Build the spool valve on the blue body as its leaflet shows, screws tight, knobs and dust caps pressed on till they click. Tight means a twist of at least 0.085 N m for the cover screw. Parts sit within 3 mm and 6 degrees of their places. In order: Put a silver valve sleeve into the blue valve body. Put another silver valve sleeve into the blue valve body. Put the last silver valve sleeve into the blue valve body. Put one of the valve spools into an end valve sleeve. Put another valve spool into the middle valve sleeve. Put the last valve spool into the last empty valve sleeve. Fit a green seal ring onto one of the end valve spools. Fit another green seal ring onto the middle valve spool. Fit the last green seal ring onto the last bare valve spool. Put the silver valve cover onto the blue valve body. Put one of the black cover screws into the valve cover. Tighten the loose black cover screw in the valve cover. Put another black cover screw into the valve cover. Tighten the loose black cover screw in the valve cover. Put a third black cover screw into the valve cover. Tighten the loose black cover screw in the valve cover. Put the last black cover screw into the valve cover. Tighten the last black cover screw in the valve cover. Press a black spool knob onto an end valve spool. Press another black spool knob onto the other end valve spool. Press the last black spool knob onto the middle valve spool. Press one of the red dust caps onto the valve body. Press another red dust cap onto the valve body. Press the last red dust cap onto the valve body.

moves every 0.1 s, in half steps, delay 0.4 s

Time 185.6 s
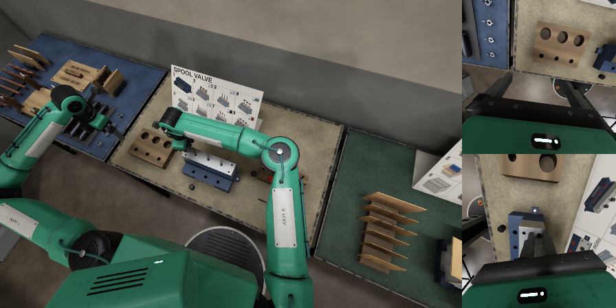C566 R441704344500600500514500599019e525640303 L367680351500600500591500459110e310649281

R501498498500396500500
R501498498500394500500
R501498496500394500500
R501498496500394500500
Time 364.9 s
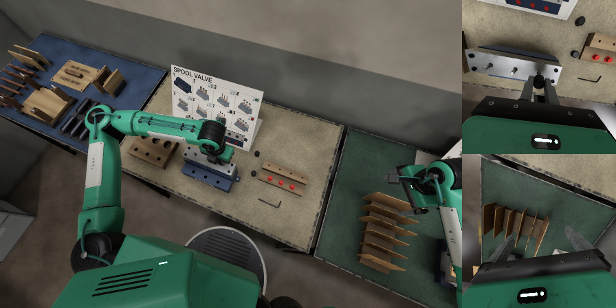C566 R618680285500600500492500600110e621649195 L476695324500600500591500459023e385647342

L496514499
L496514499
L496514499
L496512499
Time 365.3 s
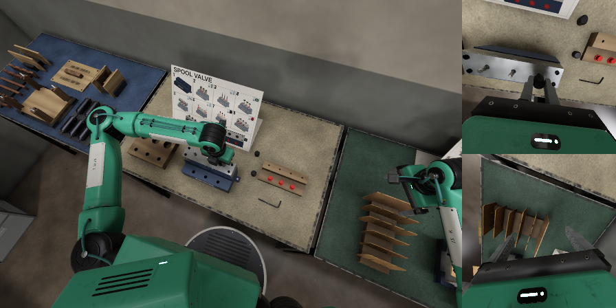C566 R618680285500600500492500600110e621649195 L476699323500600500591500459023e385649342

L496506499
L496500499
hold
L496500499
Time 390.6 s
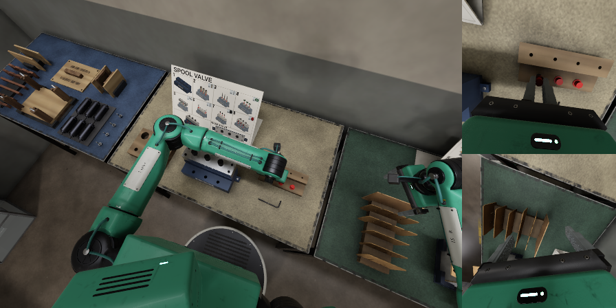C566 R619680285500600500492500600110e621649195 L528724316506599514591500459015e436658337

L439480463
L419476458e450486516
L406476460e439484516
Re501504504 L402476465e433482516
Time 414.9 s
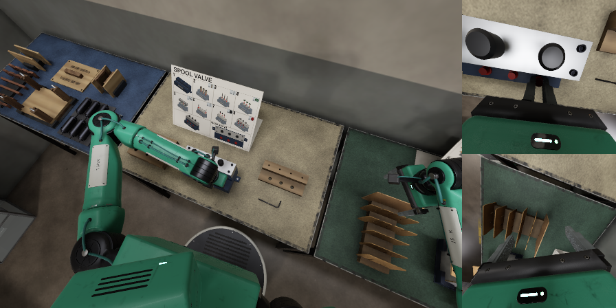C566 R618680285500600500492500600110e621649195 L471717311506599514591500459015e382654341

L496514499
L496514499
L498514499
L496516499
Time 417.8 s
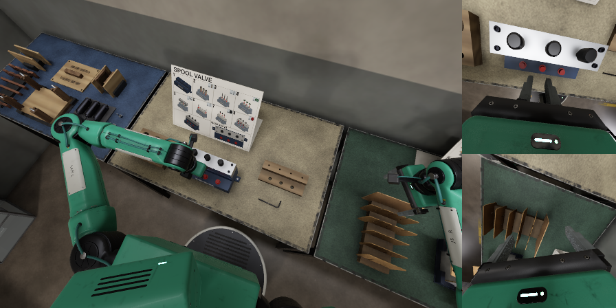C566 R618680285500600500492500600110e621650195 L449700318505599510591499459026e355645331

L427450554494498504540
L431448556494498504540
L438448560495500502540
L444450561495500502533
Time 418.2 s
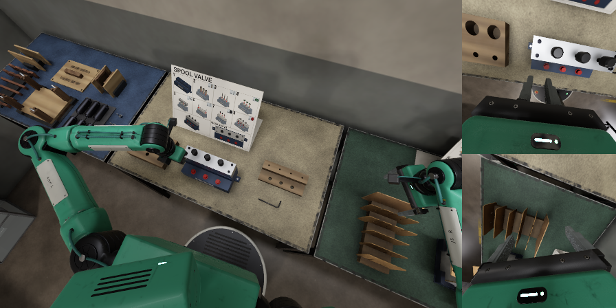C566 R618680285500600500492500600110e621650195 L432689328503600505591499459038e338642319

L454456558497500503500
L465464549
L477476534
L486486521
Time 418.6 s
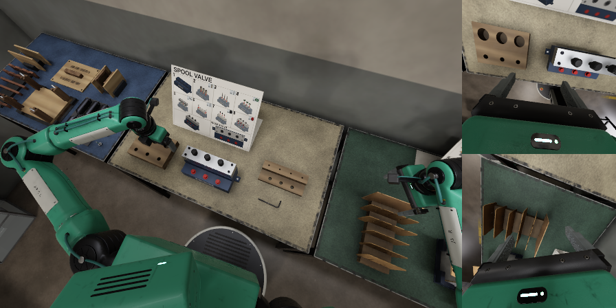C566 R618680285500600500492500600110e621650195 L419678340502600500591499459110e331641312

hold
L497496501
hold
hold
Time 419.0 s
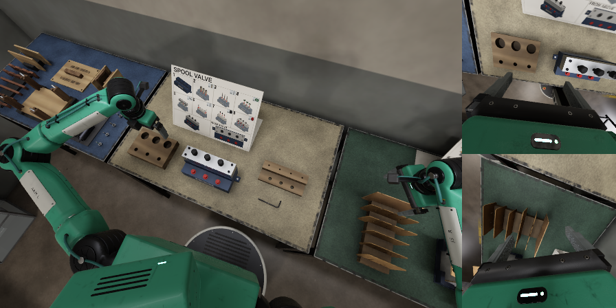C566 R618680285500600500492500600110e621650195 L413673349501600500591499459110e330641312

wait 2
L501500498
L501500496
hold
L499500497
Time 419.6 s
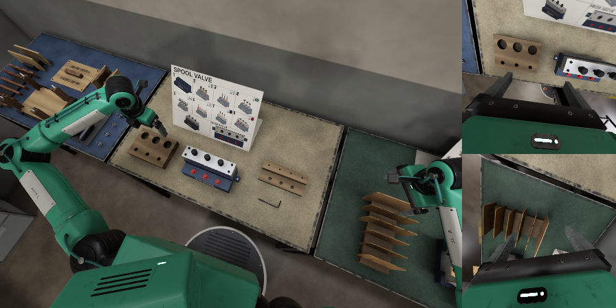C566 R618680285500600500492500600110e621650195 L413672349500600500591500459110e331641312

hold
hold
hold
hold
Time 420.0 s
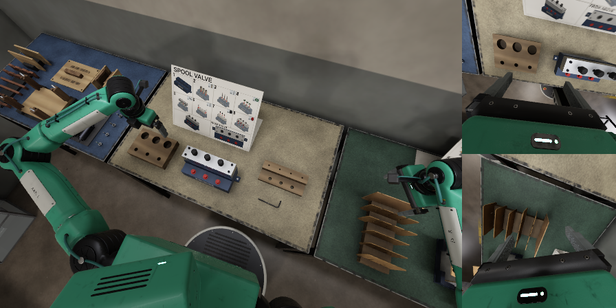C566 R618680285500600500492500600110e621650195 L414673349500600500591500459110e331641312

hold
hold
hold
hold
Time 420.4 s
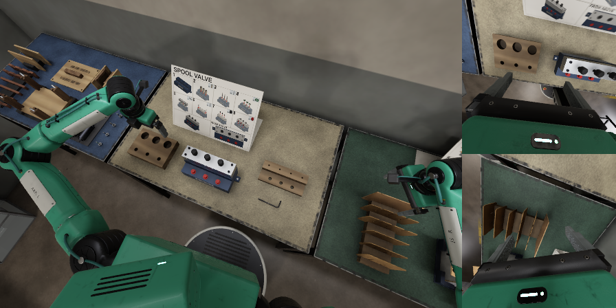C566 R618680285500600500492500600110e621650195 L414673349500600500591500459110e331641312

hold
hold
hold
hold
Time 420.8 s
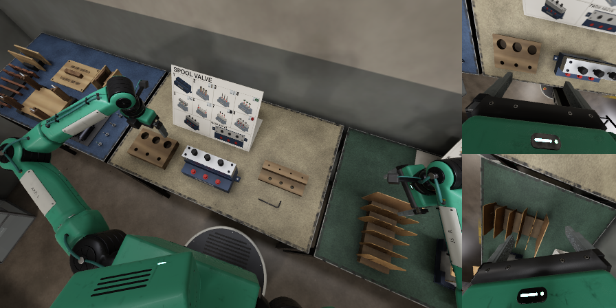C566 R618680285500600500492500600110e621650195 L414673349500600500591500459110e331641312

done
